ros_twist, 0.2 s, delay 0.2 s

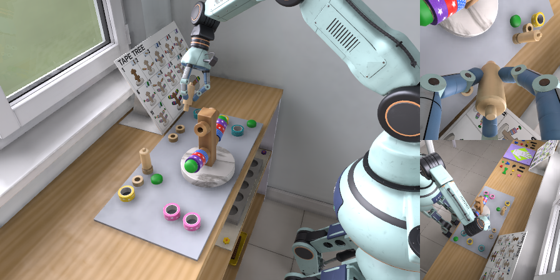R 554 -94 183, 0 57 -82, 89 37 25, 22, tips 0 -18 145, 17 10 146, -17 9 146. Base. Camera 147 674 708, 31 -71 -63, -92 -40 -1

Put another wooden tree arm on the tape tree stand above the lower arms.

twist: {linear: {x: -0.144, y: -0.004, z: 0.044}, angular: {x: 0.70, y: -0.04, z: -0.02}}
gripper: {position: 0.019}
thumb: {thumb_x: 0.000, thumb_y: 0.000, thumb_z: 0.000}
index: {index_x: 0.000, index_y: 0.000, index_z: 0.000}
middle: {middle_x: 0.000, middle_y: 0.000, middle_z: 0.000}
cmd_vel: {linear: {x: 0.000, y: 0.000}, angular: {z: 0.00}}
